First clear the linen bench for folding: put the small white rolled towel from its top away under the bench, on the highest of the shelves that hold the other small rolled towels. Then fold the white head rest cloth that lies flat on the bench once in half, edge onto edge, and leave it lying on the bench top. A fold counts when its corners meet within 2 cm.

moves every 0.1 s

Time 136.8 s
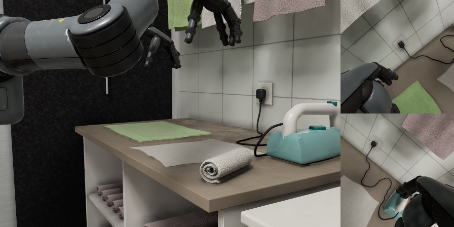C506 R524477454500600500587500548096t517487622i529606624m506607625r482607621e476486375 L491487541500600499413500451096t517513622i529394623m506393625r482393621e398470574

Lm500501500r500501500
R501501500500500499500t500506502i499494501m500494500r501494500 L500500500499499500500t500495502i499506501m500506500r501506500
R503504500499500497500t500511502i499489501m500489500r501489500 L500500500497498501500t500489502i499511501m500512500r501512500
R506508500499501493500t500506502i500497501m500498500r501494500 L500500501493496503500i499512501m500512500r501512500
R510512499498502490500t500519503i499491502m500494500r500495500 L500501501490494504500t500489500i499512500m500512500r501512500
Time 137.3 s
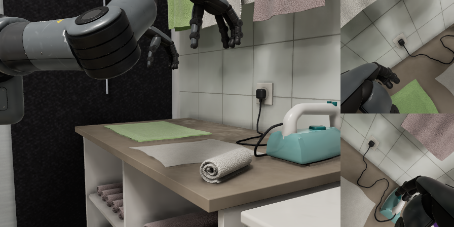C506 R526480454507600499588494548088t517496624i528599625m506600625r483598621e475487374 L491487541498600492415494448080t517502624i528406625m506405625r483406621e399470573

R513516499497502487500t500502500i500497500 L500501502487492505500t500490500i499510500m500511500r501511500
R514519499497502485500t500510501i500493500 L499501502486491505500t500491500i500504500m500505500r500505500
R515520499497502485500t501520499i499489500m500493500 L499501502485491505500t500496500i500503500m500504500r500504500
R515519499497502485500t500495499i500503499m500499500 L499502501485491506500t499500500i500501500m500501500
R515520499497502485500t500501499i500498500m500497500 L500502501485491506500t500493500i500506500m500503500
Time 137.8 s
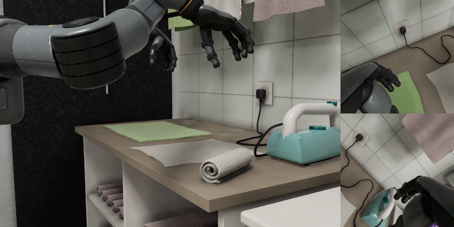C506 R535490453534594493585473545066t517509626i528590626m506593625r483596621e471491369 L491488541492593464426470439063t517493624i527414625m506414625r484415621e401473573

R515520500497501484500t499485498i501508499m500503500 L500502502484490506500t500499500i500501500m500501500
R514520499497501484500t500491498 L499502502484490506500t500494500i500503500m500502500
R513519498497500485500 L499502502485491506500t500502500i500498500m500499500
R510517497497498486500 L498502501485491506500m500499500
R507515495498495487500 L498502501485490506500m500499500
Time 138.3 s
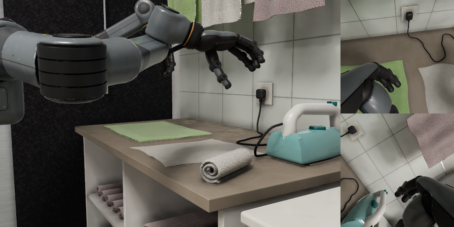C506 R542499452558581489574453548081t517498623i528596625m506595625r483596621e466497364 L490488541491577437442444440060t517491624i527415625m506415625r484415621e402477572

R503512493498493488500 L499502501485490505500
R500509492497491489500 L499502501485491505500
R498508492497489489500 L498503501485491506500
R498509492497488489500e476504483 L498503501484491506500
R499510491497489489500e476510486 L498503501484491506500
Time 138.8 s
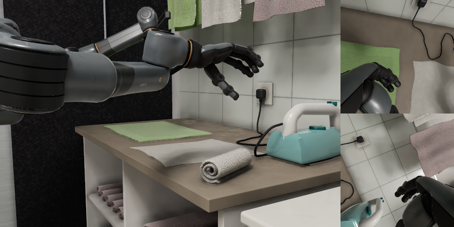C506 R543504448575566499552442563081t517498623i528596625m506595625r483596621e454499355 L490489541497555416459423451060t517492624i527415625m506414625r484415621e401483573

R500510491498489489500e476516489 L499503501485490506500
R499509491498489489500e477520493 L499503500485490506500
R499510491497489490500e477524495 L498503500485491506500
R499510491497489490500 L498503501485491506500
R499509491497489490500 L498503500485491506500
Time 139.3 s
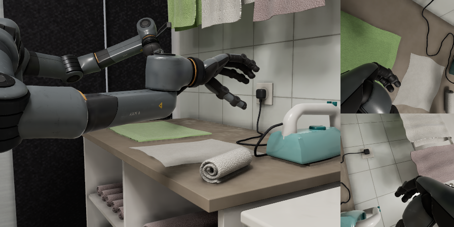C506 R543508444585552512528437573081t517498623i528596625m506595625r483596621e442510351 L489489541507532405474409468060t517492624i527415625m506414625r484415621e399490573

R498509490496488491500 L498503500485491506500
R496509489495488492500 L498503499485491507500
R493509488494488494500 L498503499485491508500
R491508486493487496500 L498503499485491508500
R491507485493487497500 L499503499485491507500
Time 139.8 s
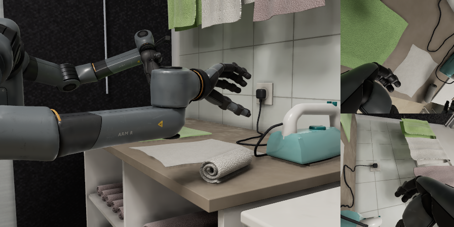C506 R539513438586542529499444583081t517498623i528596625m506595625r483596621e432517350 L489490541523503403492400495060t517492624i527415625m506414625r484415621e396499573

R491507486493487497500 L499503499485492507500
R490508486492487497500 L498503499485492507500
R491508486492487497500 L498503499485491507500
R491507486492487497500 L498502499485491507500
R491507486492487496500 L498502498484491507500
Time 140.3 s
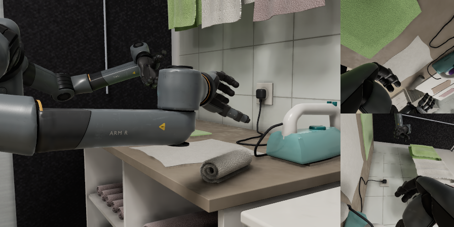C506 R534517430580541543475458587081t517498623i528596625m506595625r483596621e428511346 L489490540540481410504403523060t517492624i527415625m506414625r484415621e391508573

R491508486492487497500 L498503498484491507500
R491507486492487497500 L498503498485492508500
R491507486492487497500 L498502498485492508500e490520494
R491507486492487497500 L498502498485492507500
R491507486492487497500 L498502498485491507500
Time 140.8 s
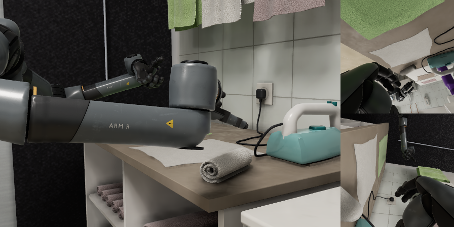C506 R529521423572543555453471584081t517498623i528596625m506595625r483596621e428505344 L488491540555465424510413548060t517492624i527415625m506414625r484415621e384519570

R491507486491487497500 L498502498485491507500
R491508486491487497500 L497502498485491507500
R491507487492487497500 L498502498485491507500
R492507487492487497500 L498501497485492507500
R492507487492487497500 L498501497485492507500
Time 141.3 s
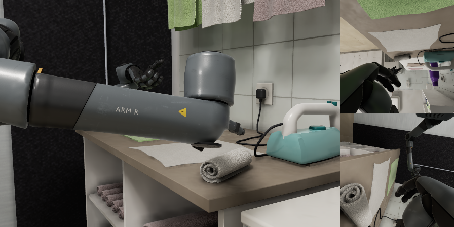C506 R523526415558548565430489571081t517498623i528596625m506595625r483596621e432499343 L488492539573454449511434574060t517492624i527415625m506414625r484415621e376528566

R492507487492488497500 L498501498486492507500
R492506488493488497500 L498501498487492507500
R493505491494491498500 L499501498489494505500
R496503494496494498500 L499501499493496503500
R498502497498497499500 L500500499496498502500
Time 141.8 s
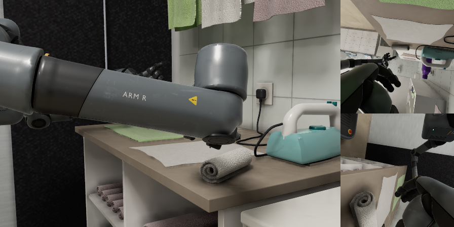C506 R520528410550552569419499559081t517498623i528596625m506595625r483596621e434495343 L487492539582454467507451587060t517492624i527415625m506414625r484415621e370534563

L500500499
hold
hold
Rt500502500
R501503503t500506500i500496500m500495500r500495500
R503508506t500506500
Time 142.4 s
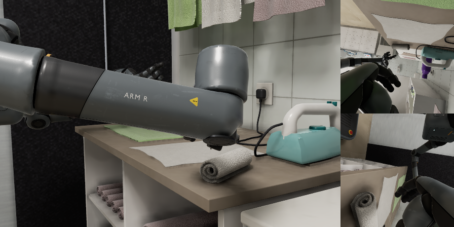C506 R520529411549553569419499559075t517501623i528593625m506593625r483593621e435495344 L488492539583454468507452587060t517492624i527415625m506414625r484415621e370534563

R506515509499500500500t500506500i500496500m500495500r500496500
R508520512t500506500i500496500m500495500r500495500
R508524512t500506500i500496500m500495500
R507526510t500505500i500496500m500495500r500495500
R505524507t500505500i500496500m500495500r500495500
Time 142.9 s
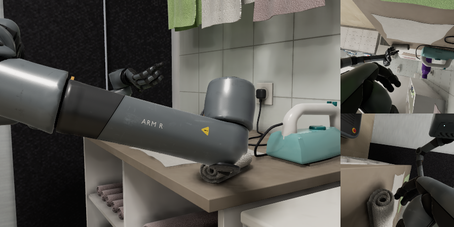C506 R524542417549553569419500558060t517510623i527587625m506585625r484586621e440499346 L488492539583454468507452587060t517492624i527415625m506414625r484415621e370534563

R503520505t500504500i500495500m500495500r500495500
R502514502t500504500i500495500m500495500r500495500
R501508501t500504500i500495500m500495500r500495500
R500503501t500504500i500495500m500495500r500495500
Rt500504500i500495500m500495500r500495500
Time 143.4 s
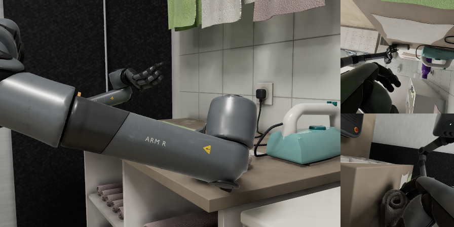C506 R525547418549553569419500559046t517516623i527580625m506577625r485578621e442502348 L488492539583454468507452587060t517492624i527415625m506414625r484415621e370534563

Rt500503500i500495500m500495500r500495500
Rt500499500i500495500m500495500r500495500
Rt500502500i500499500m500499500r500495500
Rt500510499i500497499m500499499
Rt501517498i500495499m500498499
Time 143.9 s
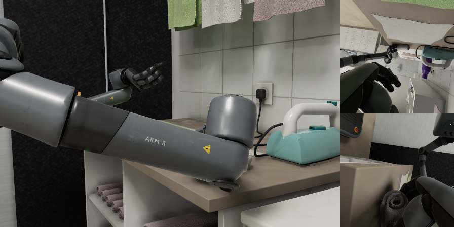C506 R525547418549553569419500559043t517516623i526577625m506575625r485572621e442502348 L488492539583454468507452587060t517492624i527415625m506414625r484415621e370534563

Ri499493499
Rt501515498i499490499m500493499r500498500
R500500500i499489498
R500499500t501514497m500492498r500497500
R500496500
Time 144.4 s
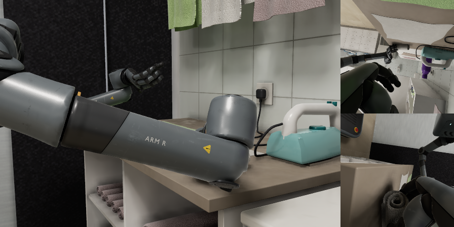C506 R525547418549553569419500559036t516521623i526574624m506573624r485569621e442502348 L488492539583454468507452587060t517492624i527415625m506414625r484415621e370534563

R499491500
R496485501500499500500
R490482503500497500500
R479485507501493500500t502513497i499491499m500494499r500499500
R469490512501490500500
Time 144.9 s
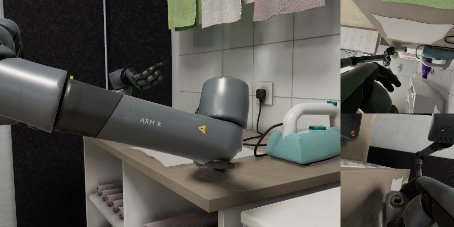C506 R518539420544553572415499553032t517523623i526573624m506571624r486567621e440498346 L488492539583454468507452587060t517492624i527415625m506414625r484415621e370534563

R460496515501487499500
R454499517501485499500
R452501518501484500500
R452501518501484500500t502514498i499491499m500494499r500498500
R452502518501484500500
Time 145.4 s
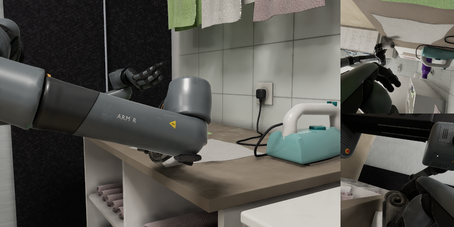C506 R495539428526552582405500530031t517524623i526572624m506570625r486567621e433497343 L488492539583454468507452587060t517492624i527415625m506414625r484415621e370534563

R452502519502484499500
R452504520502484500500
R453507520501485500500
R456511521501487501500
R457515523502490501500
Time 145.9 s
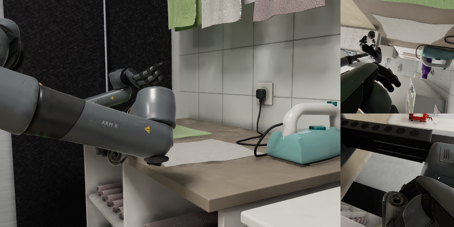C506 R466543440501549587400500501030t517524623i526572625m506570625r486565621e430498343 L488492539583454468507452587060t517492624i527415625m506414625r484415621e370534563

R459519524502494501500
R462523525
R466527527500505500500
R470531529499511500500
R472534530499515500500
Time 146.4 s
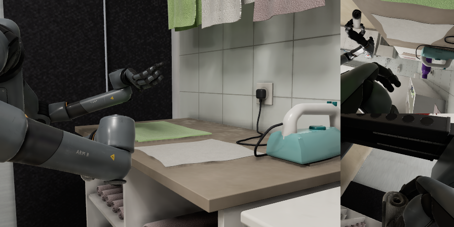C506 R447557455507548587400499508030t517524623i526572625m506570625r486565621e426505343 L488492539583454468507452587060t517492624i527415625m506414625r484415621e370534563

R473536531498516500500
R473536531498517500500
R473536530498517500500
R473536530498517500500
R473537531498517500500
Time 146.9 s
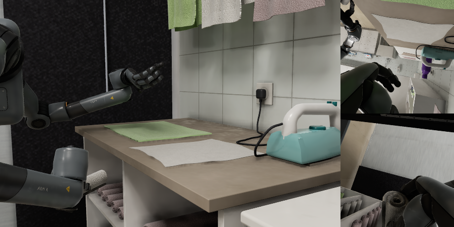C506 R432577472533551580408501538030t517524623i526571625m506570625r486565621e416519348 L488492539583454468507452587060t517492624i527415625m506414625r484415621e370534563

R474537532498517500500
R476536532498516500500e479532524
R482534533498515501500e480532528
R488533534499514501500e482533532
R496532536500513501500e484532536
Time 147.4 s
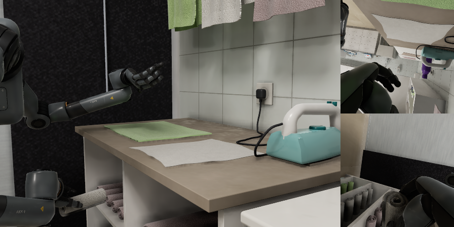C506 R423593488553552567421502561030t517524623i526571625m506570625r486565621e405537362 L487492539583454468507452587060t517492624i527415625m506414625r484415621e370534563

R502531536500511502500
R505528535500510502500
R505525531500509501500
R504518522500507501500
R503511513500504500500e516508513
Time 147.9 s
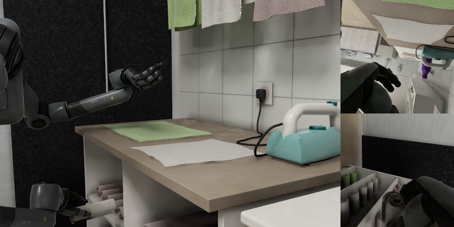C506 R426608506563553556434500575030t517524623i526571625m506570625r486565621e401549380 L488492539583454468507452587060t517492624i527415625m506414625r484415621e370534563

R502506506e517504505
L500500500
hold
hold
R502501503500501501500
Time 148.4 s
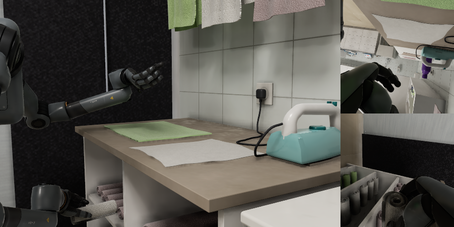C506 R426609507564553556434500575030t517524623i526571625m506570625r486565621e405550381 L487492539583454468507452587060t517492624i527415625m506414625r484415621e370534563

R507503508500503501500
R513506516500505500500
R517509522500507500500
R522510526500509500500
R524511528500509500500e518510532
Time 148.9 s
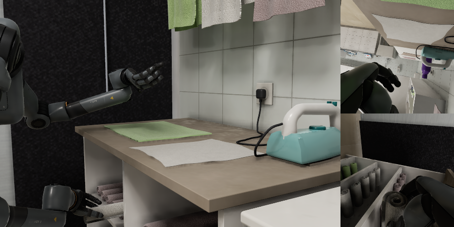C506 R435613518570553548444499583030t517524624i526571625m506570625r486565621e400554393 L487492539583454468507452587060t517492624i527415625m506414625r484415621e370534563

R525511527500508500500e534509529
R527511525500507500500e539506527
R529511522e540503525
R530511519500502500500e539499523
R529511517e537496522
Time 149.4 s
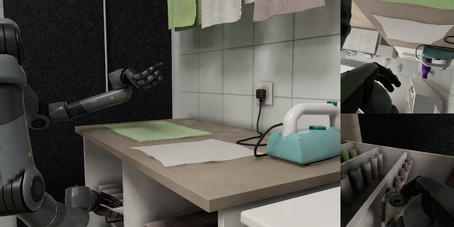C506 R449619529574553541451500587030t517524624i526571625m506570625r486565621e421557408 L487492539583454468507452587060t517492624i527415625m506414625r484415621e370534563

R527511515e537493522
R522512512e534492520
R519512510t501513497m500494498e529491519
R514511507e522492517
R508509505e515493513
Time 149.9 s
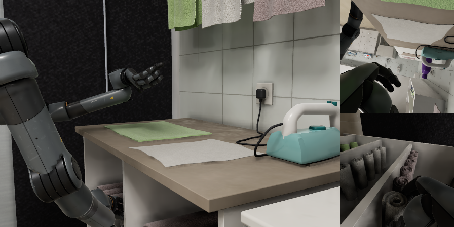C506 R461625535574553541452500588030t517524623i526571625m506570625r486565621e437553420 L488492539583454468507452587060t517492624i527415625m506414625r484415621e370534563

R504506502e509495508
R502504501e505497505
Re502499502
R500500500
hold
hold
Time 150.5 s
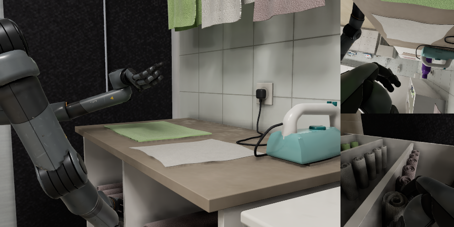C506 R462627536574553541452500588030t517524623i526571625m506570625r486565621e440551423 L487492539583454468507452587060t517492624i527415625m506414625r484415621e370534563

Rt501507499i500496500m500497499
Rt500499500i500499500m500500501
Ri500501500m500501500r500501500
Rt500499500i500502500m500502500r500502500
Rt500499500i500502500r500503500
Rt500498500i500502500m500503500r500504500
Rt501492499i501508499m500509499r499511500
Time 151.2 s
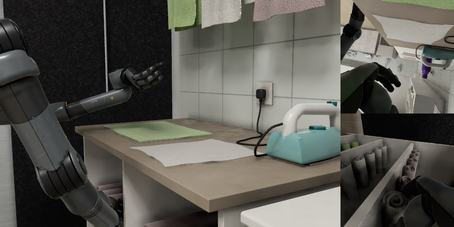C506 R462627536574553541452500588037t516520624i526575625m506573625r486568621e440551423 L487492539583454468507452587060t517492624i527415625m506414625r484415621e370534563

Rt501485499i501514499m500514499r499516500
Rt501488500i501510500m500510500
Rt500494500i500503500m500505500r499508500
hold
Rt500501500
R498499499
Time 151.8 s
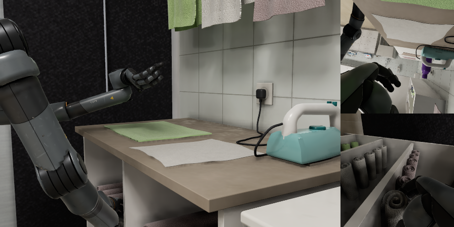C506 R462627536574553541452500587061t517508623i527585625m506586625r484585621e440551423 L487492539583454468507452587060t517492624i527415625m506414625r484415621e370534563

R495498497
R490496494
R485493491
R479490488500499500500e475509478
R476488485e470508474
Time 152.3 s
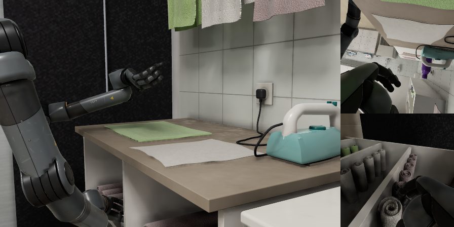C506 R456625533574554541451500587060t517508623i527585625m506586625r484585621e433554415 L488492539583454468507452587060t517492624i527415625m506414625r484415621e370534563

R473486480500498500500e469506470
R471484476500496499500e469503465
R468483473501495499500e468500463
R467482471501494500500e468497462
R468481471500494500500e472493463
